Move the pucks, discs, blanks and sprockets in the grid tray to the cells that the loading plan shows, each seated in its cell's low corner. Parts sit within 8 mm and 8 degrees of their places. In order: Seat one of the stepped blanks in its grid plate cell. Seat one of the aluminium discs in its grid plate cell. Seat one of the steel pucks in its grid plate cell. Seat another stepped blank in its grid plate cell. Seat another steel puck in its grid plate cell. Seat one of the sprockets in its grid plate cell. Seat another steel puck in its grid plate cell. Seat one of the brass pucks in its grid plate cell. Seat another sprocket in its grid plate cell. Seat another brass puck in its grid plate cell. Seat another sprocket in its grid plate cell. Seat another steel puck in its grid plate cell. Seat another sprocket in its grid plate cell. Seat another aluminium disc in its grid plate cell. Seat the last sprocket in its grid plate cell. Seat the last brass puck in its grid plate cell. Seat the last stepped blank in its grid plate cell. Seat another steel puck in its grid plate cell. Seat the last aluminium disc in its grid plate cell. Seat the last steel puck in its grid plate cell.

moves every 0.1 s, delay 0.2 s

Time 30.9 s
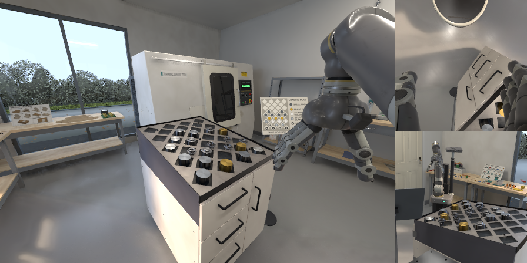C519 R573550331500600500407500538152t500408676i530590678m500590678r470590678e549536252 E523519

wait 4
Re499494496
hold
Re498491494
R500501500e497490493
Re497488493
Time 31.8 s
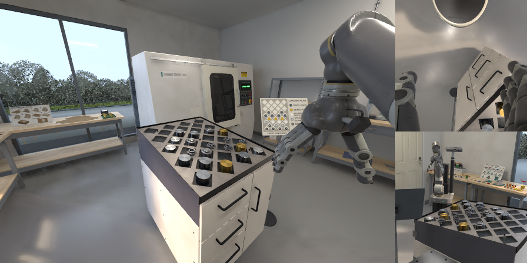C519 R573552331500600500407500538152t500408676i530590678m500590678r470590678e549535251 E523519

Re498489493
Re498487493
Re498486492
Re497485492
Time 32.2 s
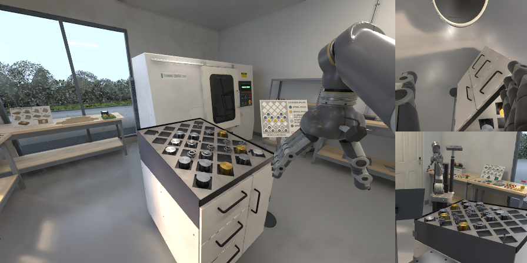C519 R573557331500600500407500538152t500408676i530590678m500590678r470590678e548535248 E523519

Re497484492
Re497483492
Re497482492
Re498482492
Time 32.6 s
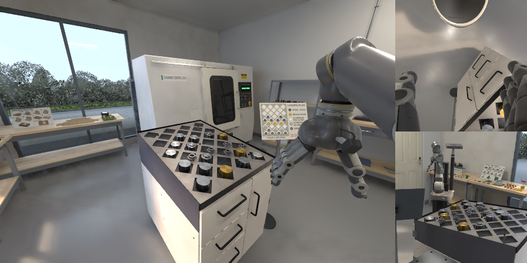C519 R573563331500600500407500538152t500408676i530590678m500590678r470590678e547535245 E523519

Re498481492
Re497480493
Re497480493
Re498480493
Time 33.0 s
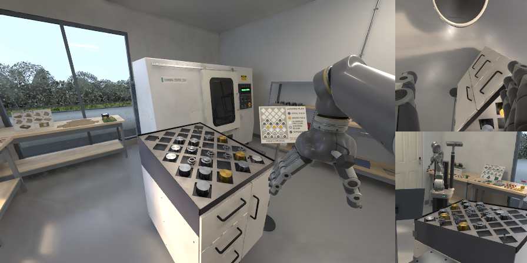C519 R573572331500600500407500538152t500408676i530590678m500590678r470590678e546534241 E523519

Re498480494
R500500500e498480494
Re498480495
Re499480495
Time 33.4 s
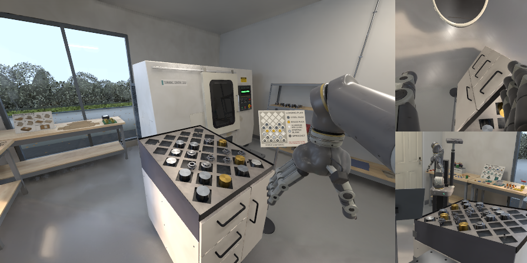C519 R573580331500600500407500538152t500408676i530590678m500590678r470590678e545535239 E523519

Re499480496
Re499480496
Re499480497
Re499480497
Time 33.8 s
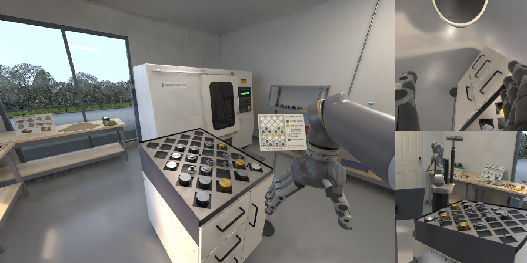C519 R573589331500600500407500538152t500408676i530590678m500590678r470590678e545535238 E523519

Re499480498
Re499480498
Re499480498
Re500480499
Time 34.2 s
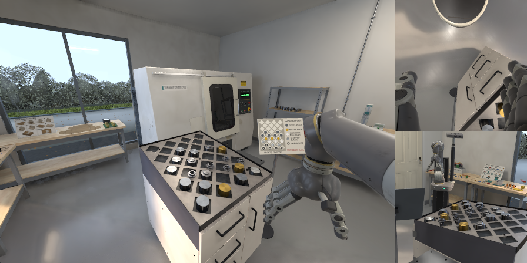C519 R573598331500600500407500538152t500408676i530590678m500590678r470590678e544535237 E523519

Re500480499
Re500480500
Re500480500
Re500480501
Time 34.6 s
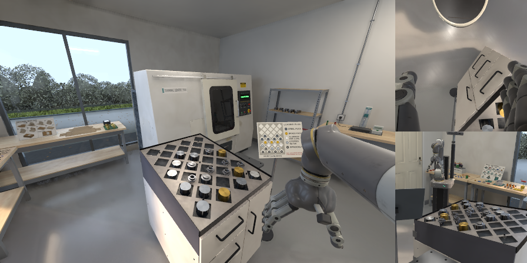C519 R573608331500600500407500538152t500408676i530590678m500590678r470590678e544534237 E523519

Re500480501
R500499500e501480501
Re501480502
Re500480502
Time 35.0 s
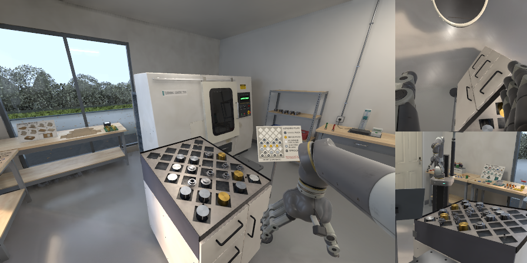C519 R573617331500600500407500538152t500408676i530590678m500590678r470590678e545534237 E523519

Re501480503
Re501480503
Re501483503
Re501486502
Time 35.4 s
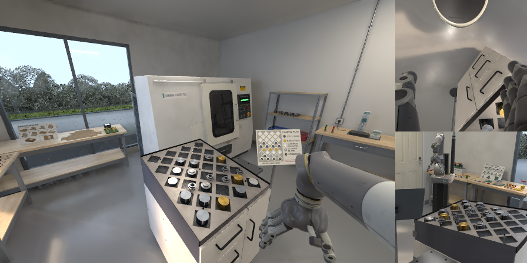C519 R573625331500600500407500538152t500408676i530590678m500590678r470590678e545534239 E523519

Re501488502
Re500489502
R500499500e500490502
Re501491502
